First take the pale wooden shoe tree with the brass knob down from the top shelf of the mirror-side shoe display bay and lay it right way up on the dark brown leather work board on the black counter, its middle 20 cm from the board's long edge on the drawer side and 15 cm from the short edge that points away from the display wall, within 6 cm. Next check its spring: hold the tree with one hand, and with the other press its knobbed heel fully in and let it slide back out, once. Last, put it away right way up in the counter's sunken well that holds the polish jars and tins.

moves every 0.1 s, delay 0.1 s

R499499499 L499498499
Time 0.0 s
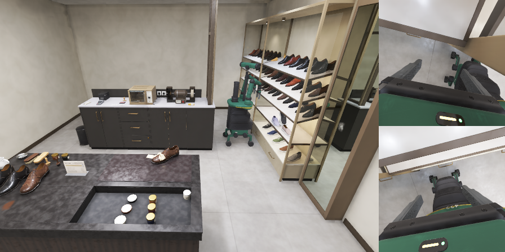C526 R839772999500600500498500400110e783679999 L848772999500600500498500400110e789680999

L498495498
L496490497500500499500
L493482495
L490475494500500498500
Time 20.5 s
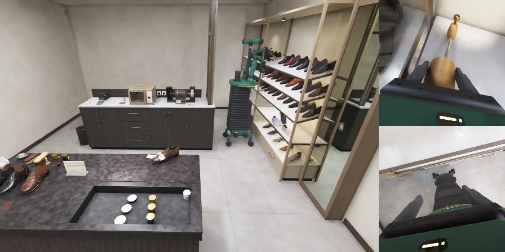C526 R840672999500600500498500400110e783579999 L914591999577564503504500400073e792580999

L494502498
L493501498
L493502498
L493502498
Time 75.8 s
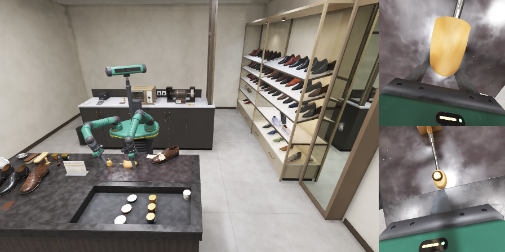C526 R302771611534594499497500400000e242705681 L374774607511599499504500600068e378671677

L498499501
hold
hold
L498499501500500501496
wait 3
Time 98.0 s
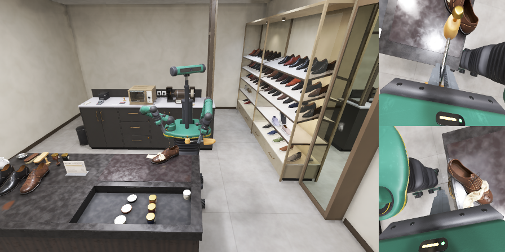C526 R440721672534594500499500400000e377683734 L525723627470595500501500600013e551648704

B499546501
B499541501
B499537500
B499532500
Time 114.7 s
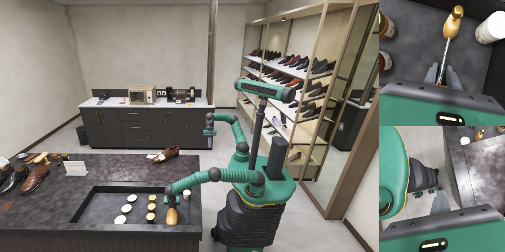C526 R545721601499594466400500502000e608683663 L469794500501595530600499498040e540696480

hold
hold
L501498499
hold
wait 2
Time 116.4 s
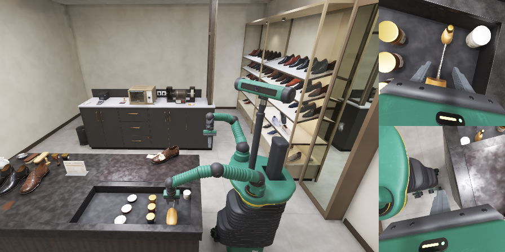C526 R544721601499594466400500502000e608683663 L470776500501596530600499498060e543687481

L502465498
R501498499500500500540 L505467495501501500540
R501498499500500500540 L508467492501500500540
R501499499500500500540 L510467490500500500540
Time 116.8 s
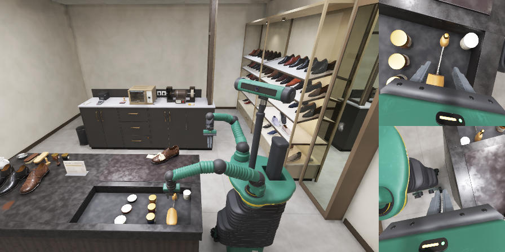C526 R544721601499594466400500502015e607683663 L470762499501595530600500497069e546680481

R502499499500500500540 L513467486500500500534
R502499499500500500540 L516468483
R501498499500500500540 L519469481
R501498499500500501540 L521470479
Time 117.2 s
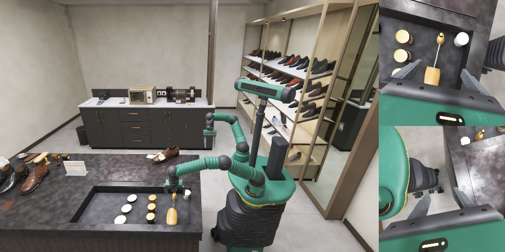C526 R545721601500594465400500502072e607683663 L476748493500595530600500498110e552671478

R501499499501500501531 L522471477
L523472477
R501498499500500500500 L522476478
L521481479
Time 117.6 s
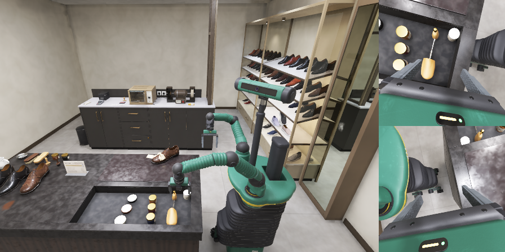C526 R545721601499594466400500502110e608683663 L485737484500595530600500498110e561662475

L517486483
L512489487
L507494493
hold
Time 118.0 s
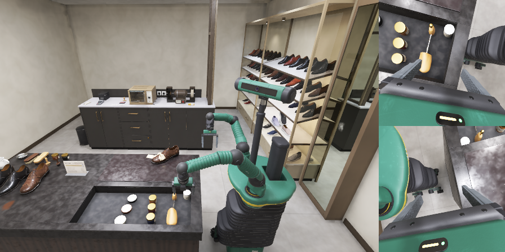C526 R545721601499594466400500502110e607683663 L491731477501595530600500498110e567658473

L501499499
hold
hold
hold
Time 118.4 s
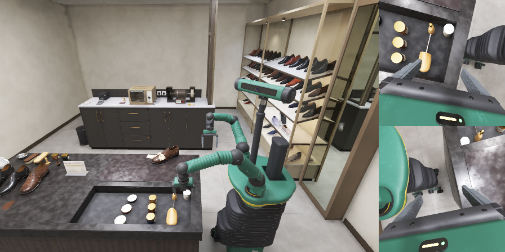C526 R544721601499594466400500502110e607683663 L491731477501595530600500498110e567658473

hold
hold
hold
hold
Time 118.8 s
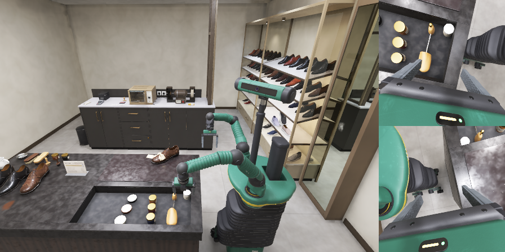C526 R544721601499594466400500502110e608683663 L491731477501595530600500498110e567658473

hold
hold
hold
hold
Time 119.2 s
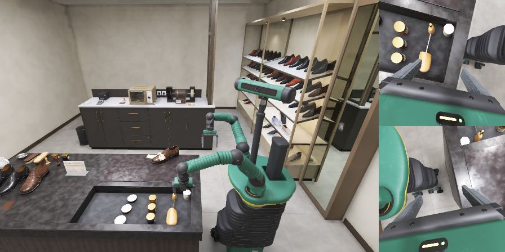C526 R544721601499594466400500502110e608683663 L491731477501595530600500498110e567658473

done
